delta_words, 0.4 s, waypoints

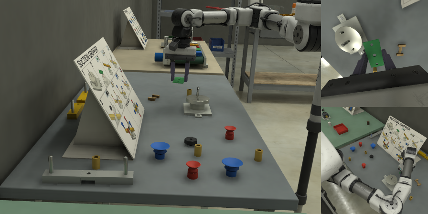R 83 341 1397, -1 100 0, -98 -1 17, 39. Base. Camera 452, 1 31 95, 100 -3 0

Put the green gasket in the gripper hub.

R right 64 up 16 near 50 ccw 8 close 39 B500500500
